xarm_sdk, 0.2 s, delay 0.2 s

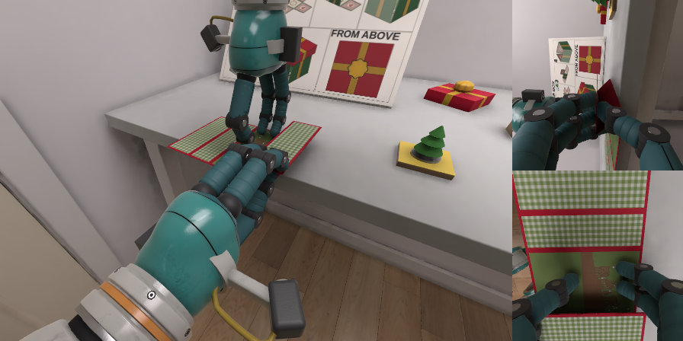R 465 46 18, 1 0 -100, 93 -37 1, 39, tips 0 -29 145, 12 28 147, -12 28 146. L 372 23 26, 93 -38 0, 0 1 -100, 0, tips 0 6 145, 12 -7 146, -12 -7 147. Base. Head 8 38. Camera 187 12 170, 78 11 -62, 14 -99 0
right.set_servo_cartesian([464.8, 45.6, 17.8, 179.6, -0.1, 68.0])
right.set_gripper_position(266)
right.move_thumb(0.0, -28.7, 145.0)
right.move_index(11.5, 27.6, 147.2)
right.move_middle(-11.5, 28.0, 146.1)
left.set_servo_cartesian([372.0, 23.3, 26.4, -90.0, 0.3, -112.2])
left.set_gripper_position(0)
left.move_thumb(0.0, 5.5, 145.2)
left.move_index(11.5, -7.4, 146.0)
left.move_middle(-11.5, -6.7, 146.8)
base.move(0.0, 0.0, 0.0)
head.move(7.9, 38.0)

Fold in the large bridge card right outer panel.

right.set_servo_cartesian([464.7, 45.3, 15.1, 179.9, 0.1, 68.1])
right.set_gripper_position(274)
right.move_thumb(0.0, -28.8, 144.9)
right.move_index(11.5, 30.6, 147.1)
right.move_middle(-11.5, 28.6, 146.7)
left.set_servo_cartesian([372.1, 24.7, 23.8, -90.0, 0.3, -112.2])
left.move_thumb(0.0, -8.3, 138.2)
left.move_index(11.5, 2.8, 141.6)
left.move_middle(-11.5, 5.7, 141.7)
base.move(-0.1, -0.1, 0.0)
head.move(7.8, 37.9)
